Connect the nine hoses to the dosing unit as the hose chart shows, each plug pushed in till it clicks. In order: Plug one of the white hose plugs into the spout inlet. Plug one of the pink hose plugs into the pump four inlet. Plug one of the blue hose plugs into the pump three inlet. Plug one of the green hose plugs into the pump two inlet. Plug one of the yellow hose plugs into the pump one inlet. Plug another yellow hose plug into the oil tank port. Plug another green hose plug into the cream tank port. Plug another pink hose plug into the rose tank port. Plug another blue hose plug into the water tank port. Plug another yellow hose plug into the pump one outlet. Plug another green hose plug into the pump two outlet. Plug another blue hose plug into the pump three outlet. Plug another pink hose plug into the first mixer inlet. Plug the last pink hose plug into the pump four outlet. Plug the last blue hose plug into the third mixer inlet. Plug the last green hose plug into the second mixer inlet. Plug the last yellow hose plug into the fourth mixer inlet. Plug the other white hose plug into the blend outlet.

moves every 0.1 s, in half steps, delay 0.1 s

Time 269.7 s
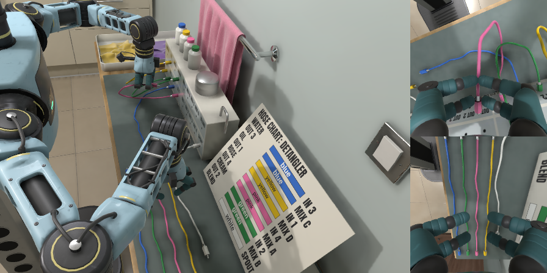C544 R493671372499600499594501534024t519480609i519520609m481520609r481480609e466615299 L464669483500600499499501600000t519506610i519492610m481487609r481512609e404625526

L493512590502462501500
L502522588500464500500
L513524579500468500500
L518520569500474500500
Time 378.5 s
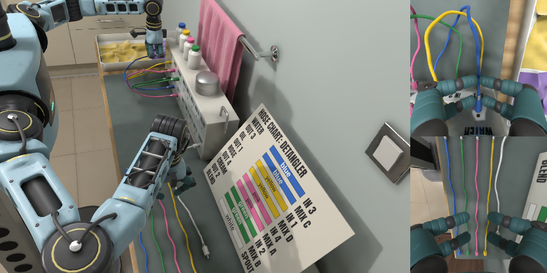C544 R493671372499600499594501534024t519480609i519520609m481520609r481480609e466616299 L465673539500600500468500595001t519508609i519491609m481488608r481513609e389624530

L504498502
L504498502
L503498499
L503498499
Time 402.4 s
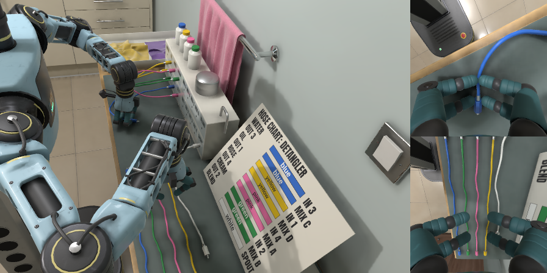C544 R493671372499600499594501534024t519480609i519520609m481520609r481480609e466616299 L447702470497600500514500599000t519507610i519492610m481487609r481512609e394644523

hold
hold
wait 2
L499496502
L499494502
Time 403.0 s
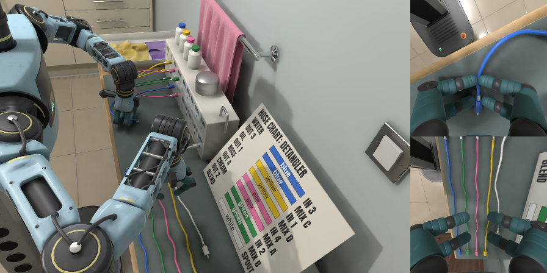C544 R493671372499600499594501534024t519480609i519520609m481520609r481480609e466616299 L447702470497600500514500599000t519507610i519492610m481487609r481512609e395644523

L499490502
L498490499
hold
hold
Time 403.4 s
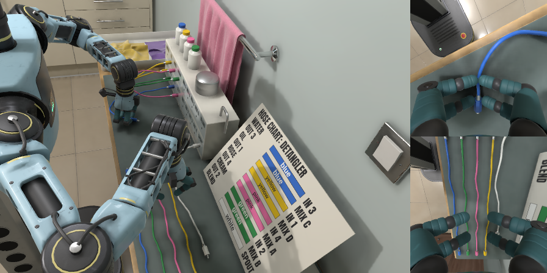C544 R493671372499600499594501534024t519480609i519520609m481520609r481480609e466616299 L447701470497600500514500599000t519507610i519492610m481487609r481512609e395643523

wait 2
Lm500504498r500495498
Lt500495497i500507496m500506497r500494497
Li500507495r500494496
Lm500506496
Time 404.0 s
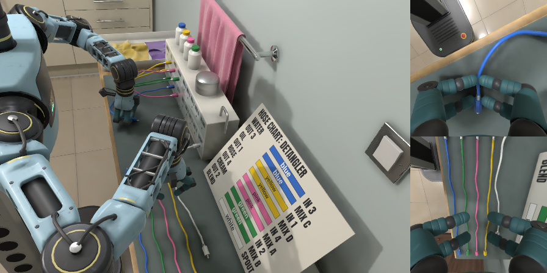C544 R493671372499600499594501534024t519480609i519520609m481520609r481480609e466616299 L447700470497600500514500599000t519507610i519492610m481487609r481512609e395643523

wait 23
Lt500496497i500506496m500505497r500495497
Lm500504497
Li500505497m500504498
Lt500497498r500496498
Lm500503498
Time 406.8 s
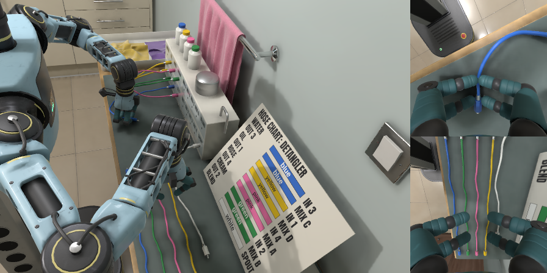C544 R493671372499600499594501534024t519480609i519520609m481520609r481480609e466616299 L447700470497600500514500599000t519507610i519492610m481487609r481512609e395643523

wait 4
Lr500497498
hold
hold
L497490501m500504497r500495497
L496480500t500495496i500508495m500506496r500493495
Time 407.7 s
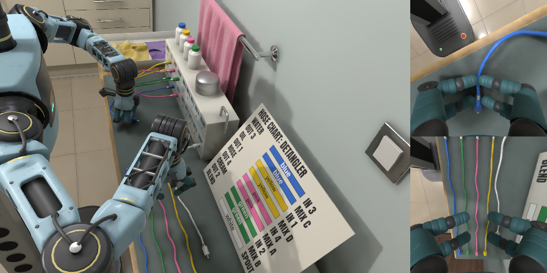C544 R493671372499600499594501534024t519480609i519520609m481520609r481480609e466616299 L447700470497600500514500599000t519507610i519491610m481487609r481512609e395643523

L495472502m500507496
L493466501
L495460502
L497454501
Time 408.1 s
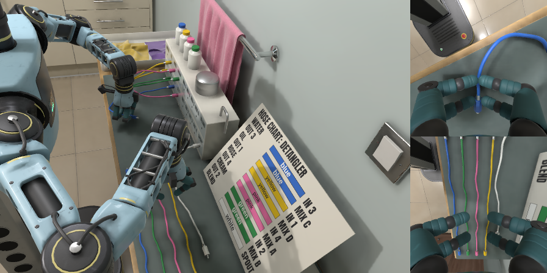C544 R493671372499600499594501534024t519480609i519520609m481520609r481480609e466616299 L447696470497600500514500599000t519507610i519492610m481488609r481512609e395642523

L499446502499498497500
L500436504500496496500
L498426508500494496500
L499418511500492496500
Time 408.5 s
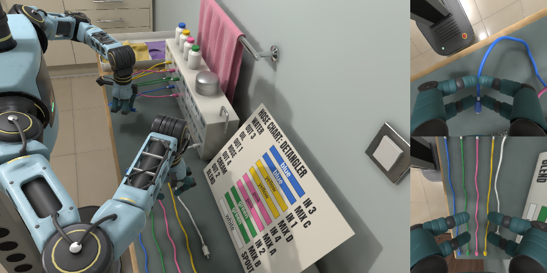C544 R493671372499600499594501534024t519480609i519520609m481520609r481480609e466616299 L447687470498600500513500599000t519507610i519492610m481488609r481512609e395639525

L499416515499490497500
L499414521499488497500
L497414543500486500500
L494416568500484500500
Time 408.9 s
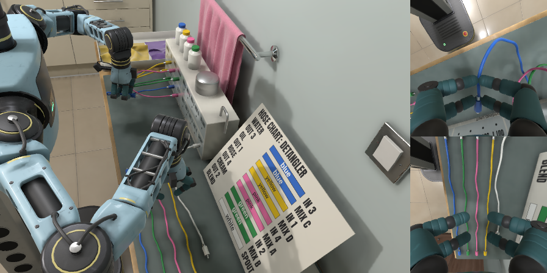C544 R493671372499600499594501534024t519480609i519520609m481520609r481480609e466616299 L447673473501600499507500600000t519507610i519492610m481488609r481512609e395634527

L490426591500482500500
L488442608499480502500
L490464619500478500500
L492484623502478501500
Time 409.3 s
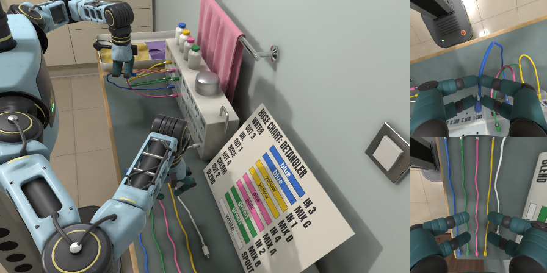C544 R493671372499600499594501534024t519480609i519520609m481520609r481480609e466616299 L446660486501600499497501600000t519507610i519492610m481488609r481512609e386625530

L496498624502480501500
L500502626502482501500
L504502622502482501500
L506508612502484501500
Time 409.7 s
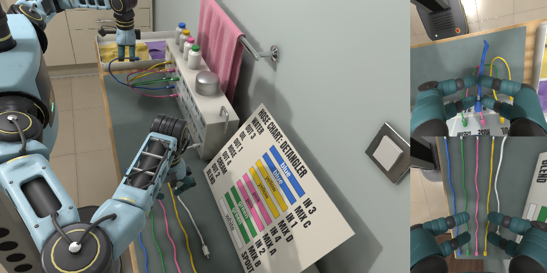C544 R493671372499600499594501534024t519480609i519520609m481520609r481480609e466616299 L445659508501600499485501599000t519507610i519492610m481488609r481512609e374618531

L509522602502484501500
L514540591502486501500
L520550574502486501500
L527554555502488501500
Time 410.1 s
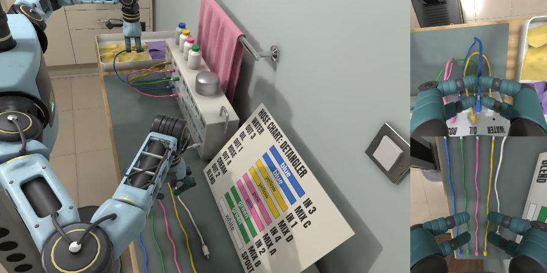C544 R493671372499600499594501534024t519480609i519520609m481520609r481480609e466616299 L447662526500600498476502597000t519507610i519492610m481488609r481512609e372617531

L535550539503488499500
L540546528504490500500
L541534520
L540522515502496501500
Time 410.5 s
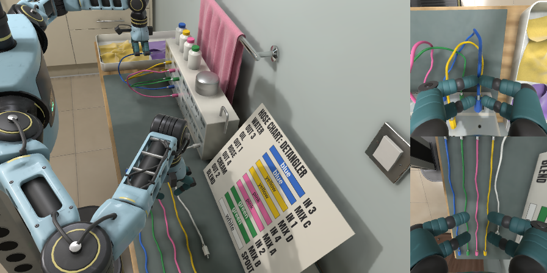C544 R493671372499600499594501534024t519480609i519520609m481520609r481480609e466616299 L452670535500600498469502595000t519507610i519492610m481488609r481512609e377621531

L539510512
L535504510
L533500509
L530498508e532504498
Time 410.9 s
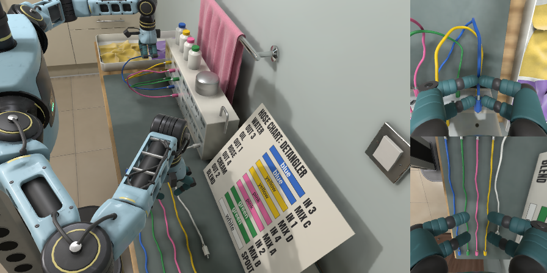C544 R493671372499600499594501534024t519480609i519520609m481520609r481480609e466616299 L459673537499600498467501595000t519507610i519492610m481488609r481512609e384626530

L520498505
hold
hold
hold
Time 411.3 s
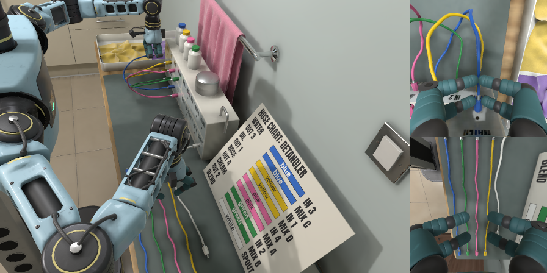C544 R493671372499600499594501534024t519480609i519520609m481520609r481480609e466617299 L463673539499600499467501595000t519507610i519492610m481488609r481512609e389626530

hold
L503500499
L508498502
L510498503
L510496503
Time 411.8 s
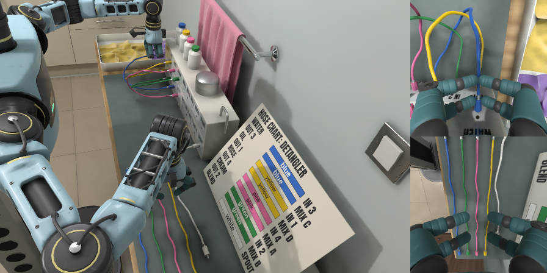C544 R493671372499600499594501534024t519480609i519520609m481520609r481480609e466617299 L464673539499600499467501595000t519507610i519492610m481488609r481512609e389627530

L508496502
L506498501
L504498500
L504500500
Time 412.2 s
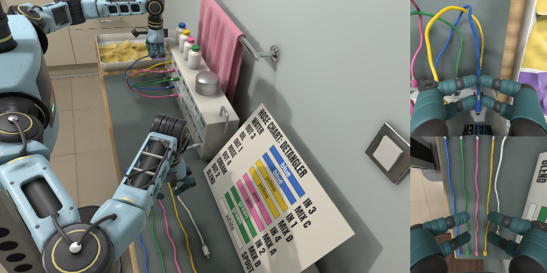C544 R493671372499600499594501534024t519480609i519520609m481520609r481480609e466617299 L466673539499600499467501595000t519507610i519492610m481488609r481512609e391627529

hold
L502500501
L502498501
Lt500494496i500508495r500497499
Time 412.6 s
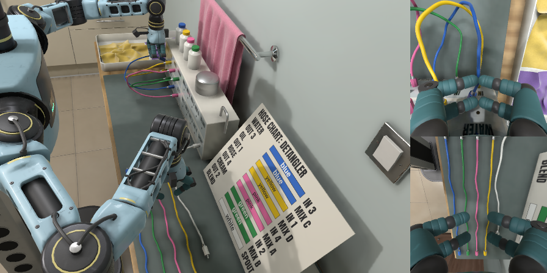C544 R493671372499600499594501534024t519480609i519520609m481520609r481480609e466617299 L467673540499600499467501595000t519507610i519492610m481492606r481507606e392627529

L501498498
L501498498
hold
L500498500
L500498500
L502498501
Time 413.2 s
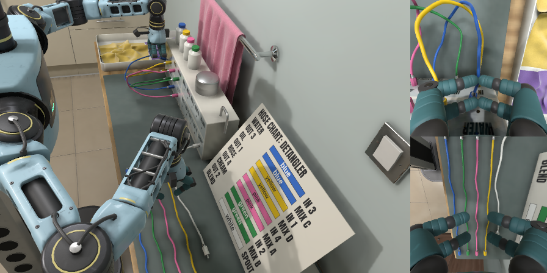C544 R493671372499600499594501534024t519480609i519520609m481520609r481480609e466617299 L467673540499600499467501595000t519507610i519492610m481493606r481506606e393627529

hold
L502500501
hold
L503500499
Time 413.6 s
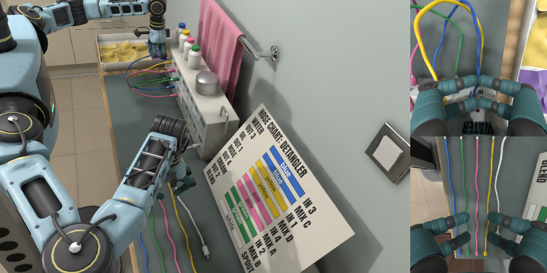C544 R493671372499600499594501534024t519480609i519520609m481520609r481480609e466617299 L468673540499600499467501595000t519507610i519492610m481493606r481506606e393627529

hold
L503498499
L498498499
hold
hold
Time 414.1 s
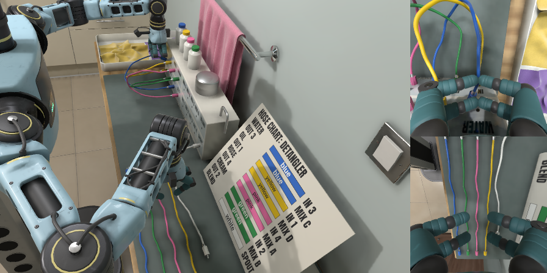C544 R493671372499600499594501534024t519480609i519520609m481520609r481480609e466617299 L468673540499600499467501595000t519507610i519492610m481493606r481506606e394627529

hold
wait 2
L489498495m500501500
L480496491501500498500t500495497i500507496m500500501r500500501
L468494487i500506496r500501501
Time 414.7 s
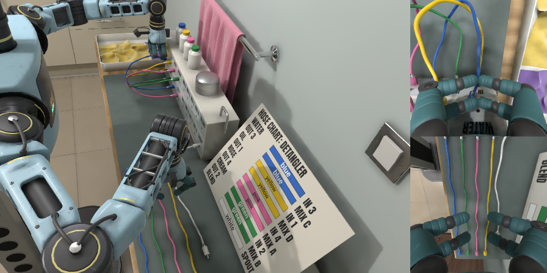C544 R493671372499600499594501534024t519480609i519520609m481520609r481480609e466617299 L467673540499600499467501595000t519507610i519492610m481493606r481506606e393627529

L460494485501498498500i500506497m500499501
L454494485501498498500t500496497
L450496485501496498500
L439498484500492500500i500505497
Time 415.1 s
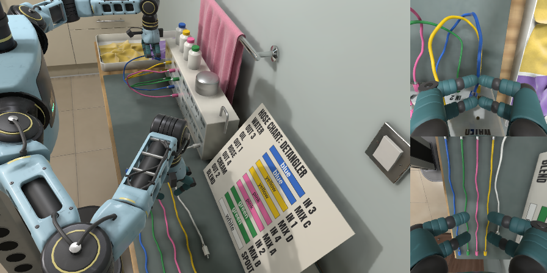C544 R493671372499600499594501534024t519480609i519520609m481520609r481480609e466617299 L461672537501600500467500594000t519507610i519492610m481492607r481507607e386626530

L430504484500486500500r500501500
L417510483499476502500
L411516482499466502500
L412522480497458501500m500499500
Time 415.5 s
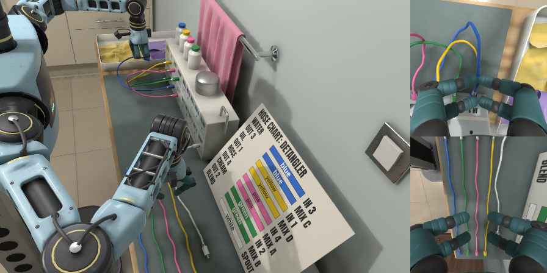C544 R493671372499600499594501534024t519480609i519520609m481520609r481480609e466617299 L449673535501600501458500591000t519507610i519492610m481492607r481508607e374620531

L416528480497454501500
L425534480497454501500
L435536478497456501500
L446542479497458501500
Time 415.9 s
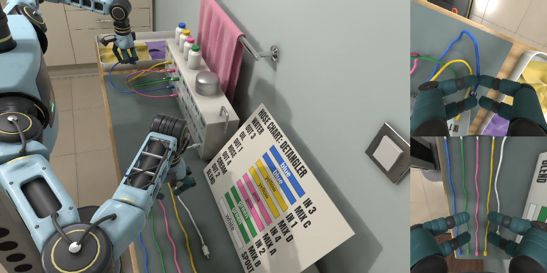C544 R493671372499600499594501534024t519480609i519520609m481520609r481480609e466617299 L435678532501600501435500576000t519507610i519492610m481491607r481508607e361609528

L454546480496460503500
L462548482497464501500
L467546482497468501500
L474544481499472502500
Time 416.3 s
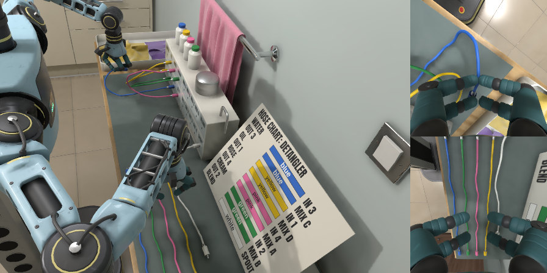C544 R493671372499600499594501534024t519480609i519520609m481520609r481480609e466617299 L427686528500600500420500559000t519507610i519492610m481491607r481508607e357604526

L476542480499476502500
L484540481500482500500
L488536483500484500500
L493532483500488500500
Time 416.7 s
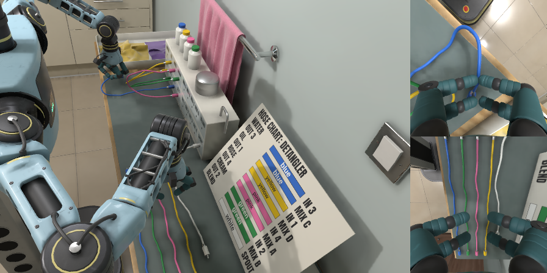C544 R493671372499600499594501534024t519480609i519520609m481520609r481480609e466617299 L424694525500600499412500548000t519507610i519492610m481491607r481508607e356603526

L493528486500490500500
L496518489
L496510494501496498500
hold
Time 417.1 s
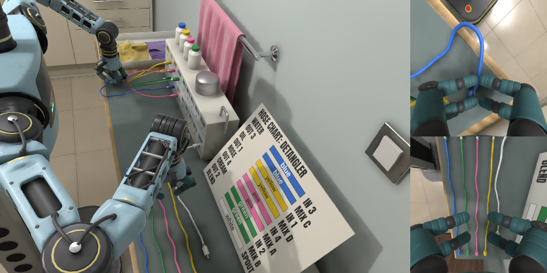C544 R493671372499600499594501534024t519480609i519520609m481520609r481480609e466617299 L423698523500600499410500543000t519507610i519492610m481491607r481508607e357605527

Lt500496498
hold
hold
hold
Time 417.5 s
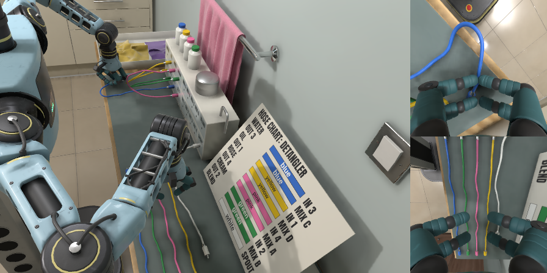C544 R493671372499600499594501534024t519480609i519520609m481520609r481480609e466617299 L423699523500600499409500542000t519506611i519492610m481491607r481508607e357605527

L505498507499496502500
L511498514499490502500
L517498519499488502500
L516498519500486500500
